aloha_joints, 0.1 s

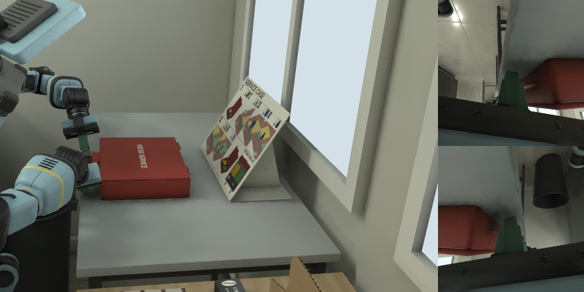R joints 82 72 -59 140 -92 48 146, 382 -153 863, 18 70 -69, -97 3 -22, 0. L joints 94 64 -71 137 85 -48 -29, 389 111 863, 14 -71 -69, 97 -3 23, 0. Torso joints 330. Base. Camera 363 -1547 1533, 25 90 -36, 97 -25 7
[1.639, 1.118, -1.238, 2.398, 1.484, -0.845, -0.513, 0.00, 1.425, 1.265, -1.023, 2.441, -1.604, 0.843, 2.553, 0.00, 0.330, 0.000, 0.000, 0.000]

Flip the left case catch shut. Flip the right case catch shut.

[1.645, 1.104, -1.235, 2.401, 1.474, -0.854, -0.491, 0.03, 1.434, 1.246, -1.021, 2.438, -1.605, 0.857, 2.559, 0.02, 0.330, 0.000, 0.000, 0.000]
